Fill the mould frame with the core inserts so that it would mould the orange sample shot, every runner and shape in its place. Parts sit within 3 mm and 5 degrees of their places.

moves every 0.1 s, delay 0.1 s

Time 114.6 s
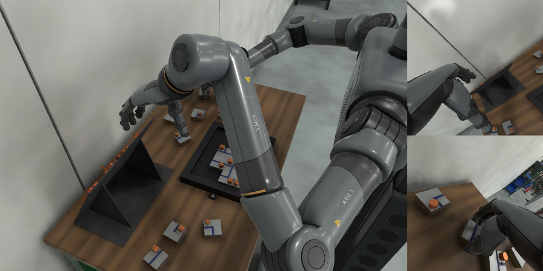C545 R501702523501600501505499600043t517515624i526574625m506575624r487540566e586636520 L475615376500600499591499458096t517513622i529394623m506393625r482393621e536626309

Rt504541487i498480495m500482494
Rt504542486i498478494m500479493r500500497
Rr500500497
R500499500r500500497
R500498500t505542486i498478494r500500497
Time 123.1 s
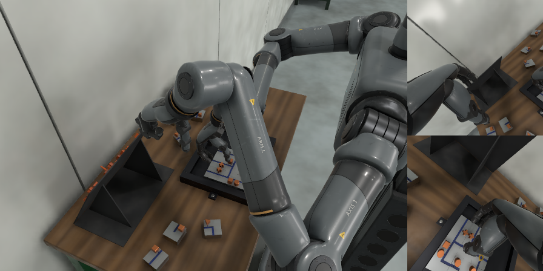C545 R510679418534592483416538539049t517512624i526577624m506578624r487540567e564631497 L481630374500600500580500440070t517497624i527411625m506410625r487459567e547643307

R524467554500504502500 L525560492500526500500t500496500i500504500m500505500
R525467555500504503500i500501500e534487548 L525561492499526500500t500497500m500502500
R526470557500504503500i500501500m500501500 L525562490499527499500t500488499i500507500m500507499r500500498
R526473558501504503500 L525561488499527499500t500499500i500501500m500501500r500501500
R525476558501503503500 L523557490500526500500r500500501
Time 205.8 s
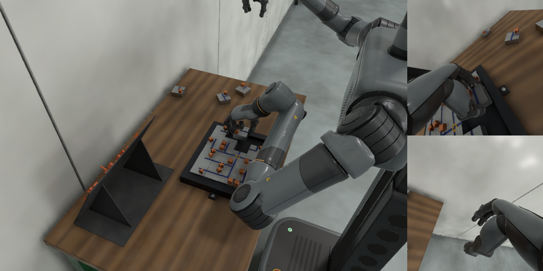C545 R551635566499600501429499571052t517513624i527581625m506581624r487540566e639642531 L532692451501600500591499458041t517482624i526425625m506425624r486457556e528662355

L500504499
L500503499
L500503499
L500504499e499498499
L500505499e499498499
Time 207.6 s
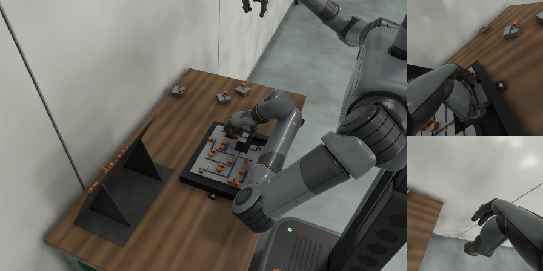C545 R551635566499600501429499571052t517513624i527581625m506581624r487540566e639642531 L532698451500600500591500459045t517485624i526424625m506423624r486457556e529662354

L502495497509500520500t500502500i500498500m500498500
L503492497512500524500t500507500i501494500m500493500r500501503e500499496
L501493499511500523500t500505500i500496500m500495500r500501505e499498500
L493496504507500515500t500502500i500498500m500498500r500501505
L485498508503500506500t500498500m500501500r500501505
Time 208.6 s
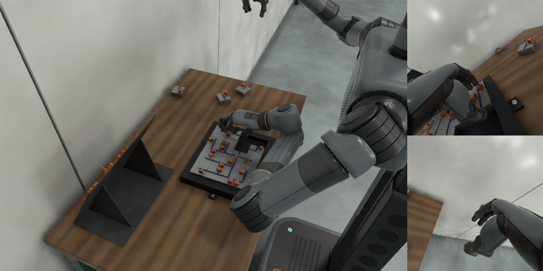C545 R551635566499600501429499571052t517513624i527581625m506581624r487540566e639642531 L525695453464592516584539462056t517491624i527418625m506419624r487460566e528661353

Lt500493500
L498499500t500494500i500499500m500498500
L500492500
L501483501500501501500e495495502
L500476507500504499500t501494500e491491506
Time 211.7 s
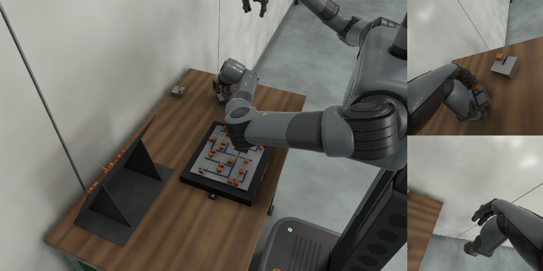C545 R551635566499600501429499571052t517513624i527581625m506581624r487540566e639642531 L519703514499600499528499404055t517489624i527418625m506417624r487460566e525642401

hold
Lt500495500i500505500m500505500
Lt500496500i499505500m500505500
Lt500496500i499505500m500505500
Lt500501500i500501500m500501500
Lt501485497i499508498m500506498r500500499
Lt503469492i499515497m500513496r500500497
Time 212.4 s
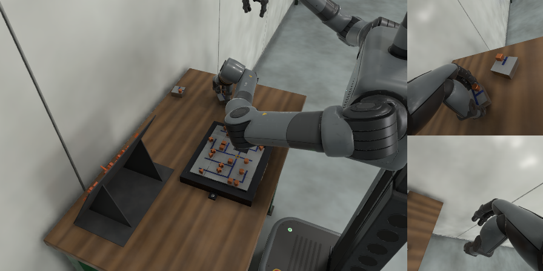C545 R551635566499600501429499571052t517513624i527581625m506581624r487540566e639642531 L519703514499600499528499404043t517483623i526424625m506424624r487460566e525642401

Lt504459487i498521495m500519494
Lr500500497
Lt504459486i498523494m500521493r500500497
hold
L500499500r500500497
L500498500
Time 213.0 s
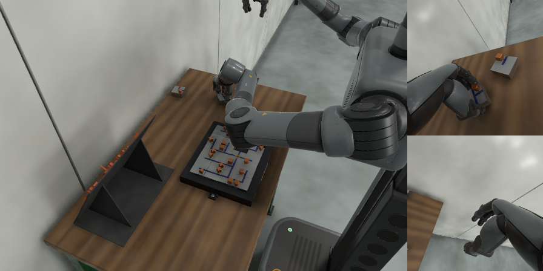C545 R551635566499600501429499571052t517513624i527581625m506581624r487540566e639642531 L519703514499600499528499404041t516482624i526425625m506425624r487459561e525642401

L499492499r500499497
L499483498500501500500e493490498
L499469494500504500500e487484492
L501454485500509500500t506459485r500499498e480477483
L501447472500516500500e475475470
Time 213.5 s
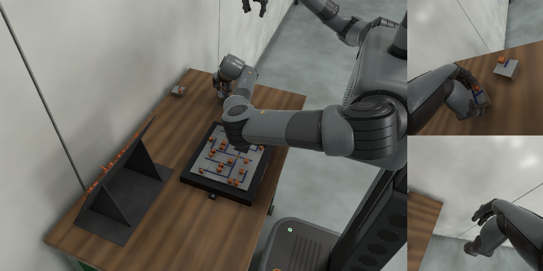C545 R551635566499600501429499571052t517513624i527581625m506581624r487540566e639642531 L519694512499600499524499403041t515482624i526425625m506425624r487458558e520636397

L503450459500524500500e474474461
L506465448500528499500e477478453
L509479443500530499500
L512493440499528499500
L515502441499523500500
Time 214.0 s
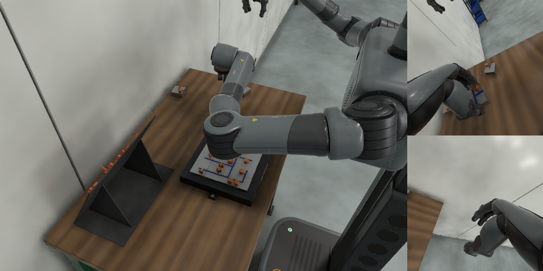C545 R551635566499600501429499570052t517513624i527581625m506581624r487540566e639642531 L522676487499600500479500402041t516482624i526425625m506424624r486458556e510627372

L517508440499518500500
L517511440499513499500
L516512442499507499500
L515513446e510495450
L513514454499499499500e512496457
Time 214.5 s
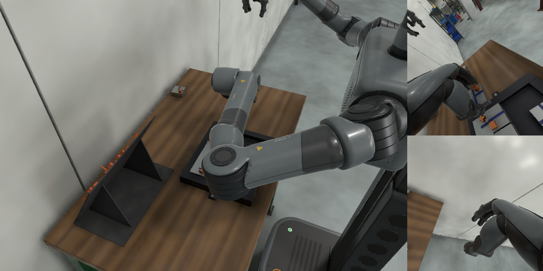C545 R551635566499600501429499571052t517513624i527581625m506581624r487540566e639642531 L530682457498600500456499410041t516482624i526425625m506424624r486458556e512627344

L509513466500497499500e512498466
L506511480500497499500e508499480
L503509491499498500500
L501506497
hold
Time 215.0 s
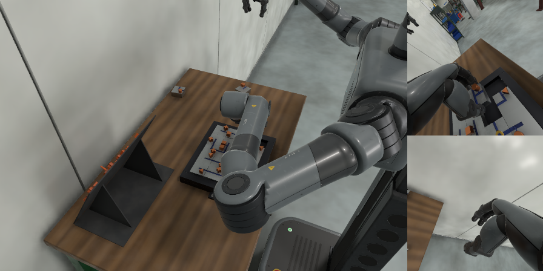C545 R551635566499600501429499571052t517513624i527581625m506581624r487540566e639642531 L534688444499600500459499409041t516482624i526425625m506424624r486458556e516627335

Lt507459485r500499500
hold
hold
L500499500
L501501500
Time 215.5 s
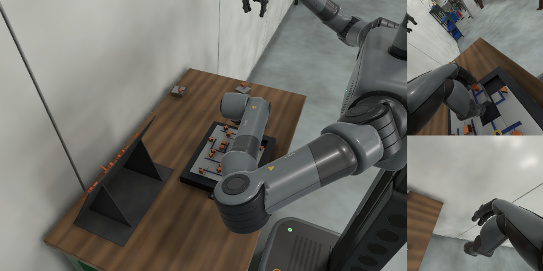C545 R551635566499600501429499571052t517513624i527581625m506581624r487540566e639642531 L534689443499600499459499409041t517482624i526425625m506425624r486457556e516627335

L501503499500499500500
L501504499
L500504499
L500504500
L500504500
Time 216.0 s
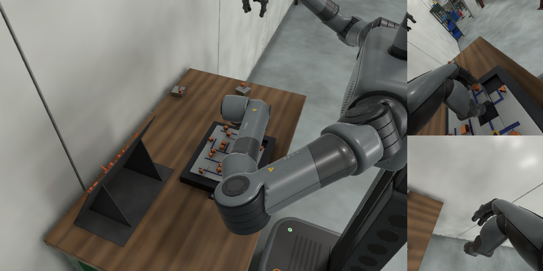C545 R551635566499600501429499571052t517513624i527581625m506581624r487540566e639642531 L534691443499600499460499408041t517482624i526425625m506425624r486457556e517628335

L500504500
L500504499
L501504499
L501504500
L501504500
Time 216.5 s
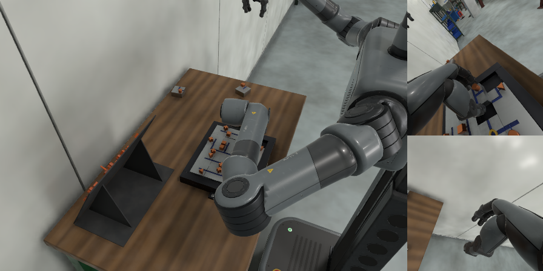C545 R551635566499600501429499571052t517513624i527581625m506581624r487540566e639642531 L534694443499600499460499408041t517482624i526425625m506425624r486457556e517630335

L501504500
L501505500
L501505500
L501504500
L501504500
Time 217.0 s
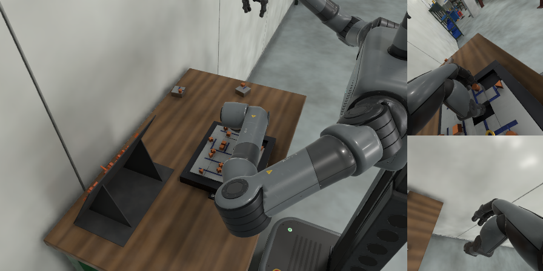C545 R551635566499600501429499571052t517513624i527581625m506581624r487540566e639642531 L534697443499600499460499408041t517482624i526425625m506425624r486457556e517631335

L501504500
L501503500
hold
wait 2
L500501499t502478495i499511498m500510497
Lt500499500i500501500m500501500
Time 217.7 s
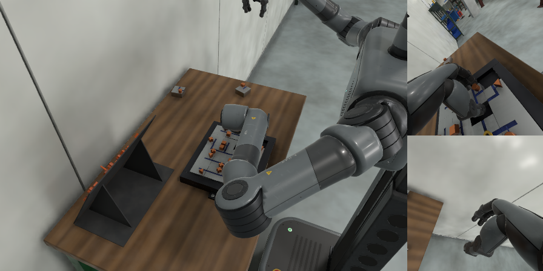C545 R551635566499600501429499571052t517513624i527581625m506581624r487540566e639642531 L534699443499600500460499408042t517483624i526424625m506425624r486457556e517632335

L500500499t500501500i500499500m500499500
L500500500498500500500t500501500i500499500m500499500
L500497502489500504500t500501500i500498500m500498500
L501494503480500509500t500502500i500498500m500498500
L501491504476500511500t500507500i501494500m500494500r500502504
L500491502477500511500t500504500i501494500m500494500r500503506
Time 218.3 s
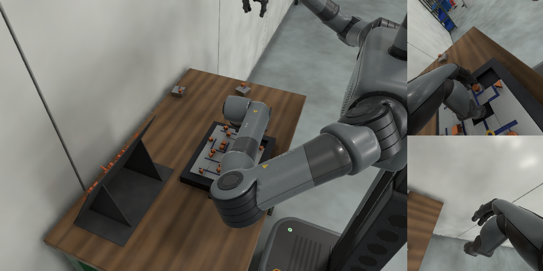C545 R551635566499600501429499571052t517513624i527581625m506581624r487540566e639642531 L534698443493599484460483410048t517485624i526421625m506421624r486457556e514632343

L496494494485500507500t500502500i500496500r500502507
L492498486494500503500t500499500i500501500m500499500r500501506
L491500483t500498500r500500504
L494500486i500504500m500502500
L497500493m500502500r500500501
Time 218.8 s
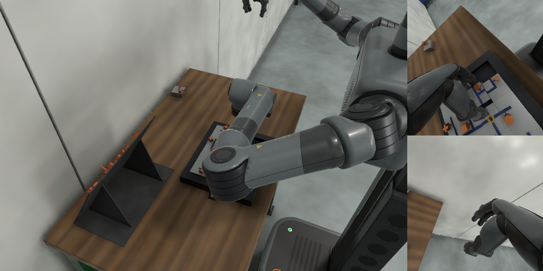C545 R551635566499600501429499571052t517513624i527581625m506581624r487540566e639642531 L531695438483591462464459416056t517488624i527416625m506415624r487460566e511627350

Li500504500r500500501
Lm500504500
Li500505500
L499499498t500502500i500503500m500501500
L499492500
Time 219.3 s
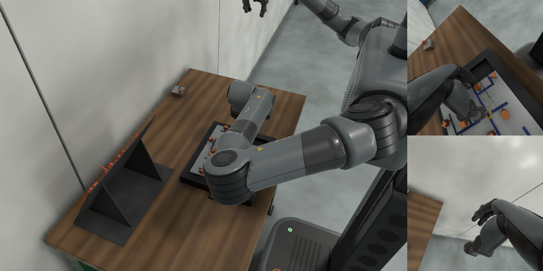C545 R551635566499600501429499571052t517513624i527581625m506581624r487540566e639642531 L531695438483591463464459416056t517488624i527416625m506415625r487460567e511627349

L499483504500498500500
L500476515502494499500
L503475527503491499500e495492518
L505483541505485499500i500499500m500501500
L505493551507480498500
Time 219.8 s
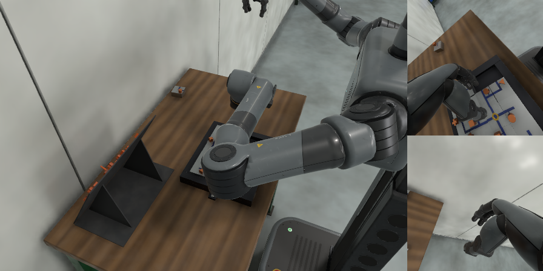C545 R551635566499600501429499570052t517513624i527581625m506581624r487540566e639642531 L531685446488592464472462412055t517489624i527419625m506416625r487460567e510625357

L505499558508478498500
L505501562509477499500i500499500
L506502562509476501500
L507503561509475501500
L508503561510475502500e515512546
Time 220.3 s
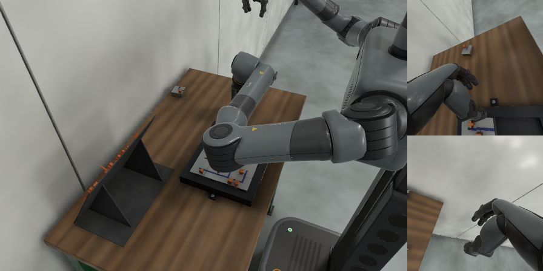C545 R551635566499600501429499571052t517513624i527581625m506581624r487540566e639642531 L534685477502597475511475404056t517490624i527417625m506417625r487460567e513633381

L507504561510476503500e519510548
L508503560509476504500e524508549
L508503559509476504500
L508504557508477505500
L507507552507479505500e536495547
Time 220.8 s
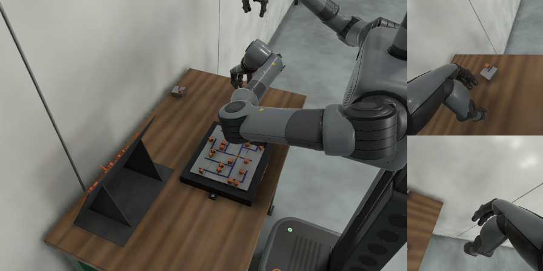C545 R551635566499600501429499571052t517513624i527581625m506581624r487540566e639642531 L538687506505599490550488414056t517490624i527417625m506417625r487460567e523636402

L506511542506484505500e531486539
L504515530505488504500e526486530
L502515516e517492517
L501511506502498501500e507496507
L500506500e501499502
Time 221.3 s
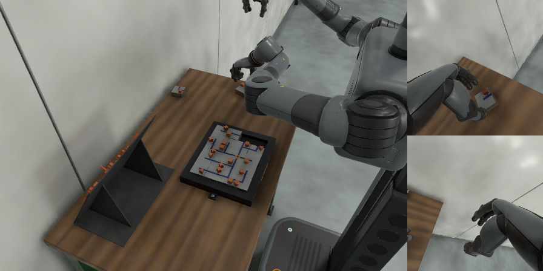C545 R551635566499600501429499571052t517513624i527581625m506581624r487540566e639642531 L541694526501600498571498430056t517490624i527417625m506417625r487460567e538631421

hold
hold
L500501500
L500502500
L500510500e502498502
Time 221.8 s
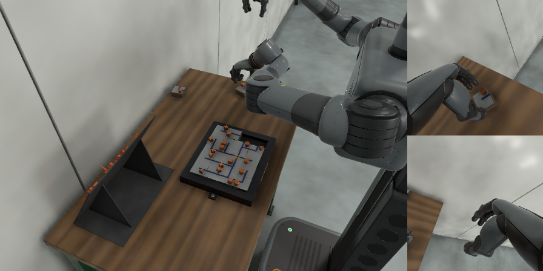C545 R551635566499600501429499571052t517513624i527581625m506581624r487540566e639642531 L541695526500600499571499430056t517490624i527417625m506417625r487460567e538631421

L499518500e504497504
L499519500e505498504
L501515500e504500503
hold
L500502499
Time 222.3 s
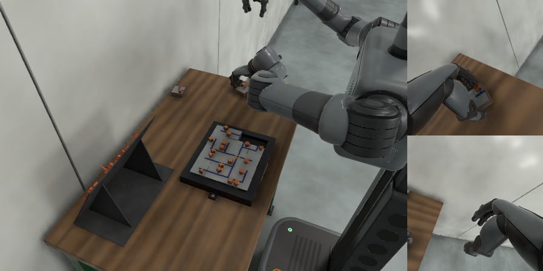C545 R551635566499600501429499571052t517513624i527581625m506581624r487540566e639642531 L541703526500600499571499430056t517490624i527417625m506417625r487460567e540631423

hold
hold
Lt500498500i500503500m500503500
Lt500495500i500505500m500505500
Lm500505500
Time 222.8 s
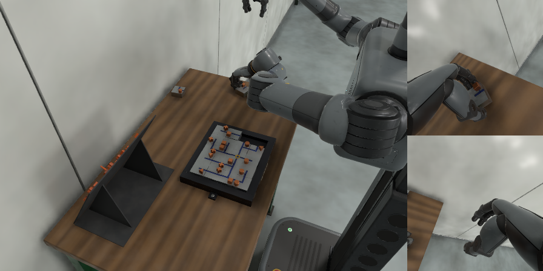C545 R551635566499600501429499571052t517513624i527581625m506581624r487540566e639642531 L541703526500600499571499430052t517488624i527420625m506420625r487460567e540631423

Lt500496500i500505500m500505500
Lt500496500i500505500m500505500
Lt500496500i500501500m500500499
Lt500493499i500503499m500503499
Lt502478495i499511498m500511497r500500498
Lt503464489i498519496m500519494r500500497
Lt504461487i498521495m500520493
L500499500t504460486i498522495m500521493r500500497
